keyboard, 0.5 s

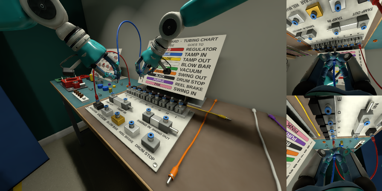R -6 97 453, -45 77 45, -89 -45 -11, 4, tips 0 -4 122, 7 0 123, 0 14 122, -13 0 122. L -104 84 350, 53 78 33, -84 44 31, 5, tips 0 6 123, 3 0 121, 0 -12 122, -13 0 121. Base. Head 0 25. Camera 249, 0 42 91, 100 0 0

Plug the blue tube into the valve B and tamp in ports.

R> a35 f47 w43 e1 x4 thumb 0 4 -3 index -6 0 -4 middle 0 -7 -4 ring 6 0 -4 L> d17 f61 w15 q2 l1 x5
